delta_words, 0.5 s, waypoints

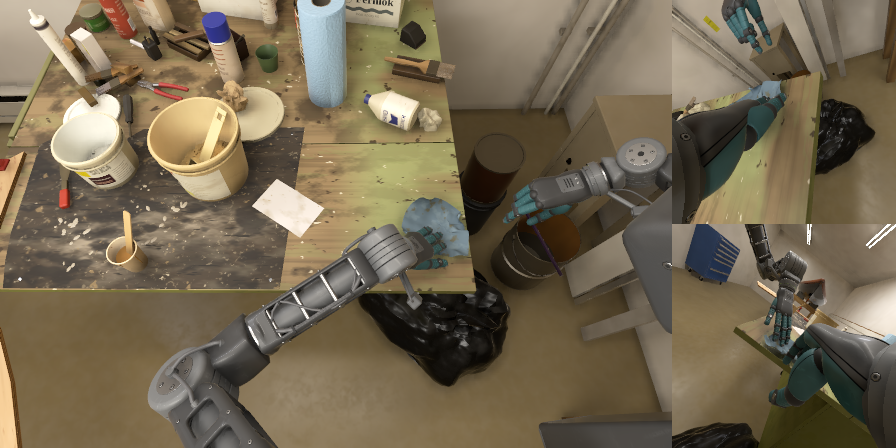R 359 747 386, -36 93 -5, -92 -37 -12, 31, tips 15 15 125, 14 78 126, 6 44 74, -10 40 66. L 114 786 292, -18 98 -1, -78 -15 -61, 31, tips 56 -104 74, 26 -143 96, 3 -157 98, -18 -145 97. Base. Camera 1587, -3 89 46, 100 4 0

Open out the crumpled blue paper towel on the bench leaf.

R left 6 down 3 away 1 ccw 1 tipleft 4 close 1t500501500i501500500m500500499r500500500 L left 13 down 3 away 30 tipnear 1 cw 21 tipleft 2 close 4i500500501m503508509r500500500 B500500500
